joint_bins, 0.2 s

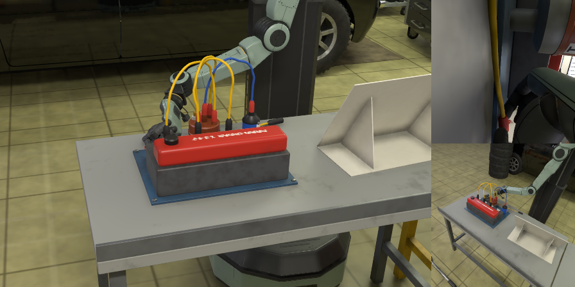R joints 80 11 61 76 -50 -159, 341 -551 15, 33 -78 -54, 94 32 11, 8, tips 22 34 129, 24 70 131, 7 52 89, -13 49 80. Torso joints 736. Base. Camera 1908 -669 843, -87 18 -46, 19 98 2

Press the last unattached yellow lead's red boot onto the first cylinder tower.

128 128 128 128 128 128 11 128 128 128 128 126 128 128 128 128 128 128 128 128 128 128 128
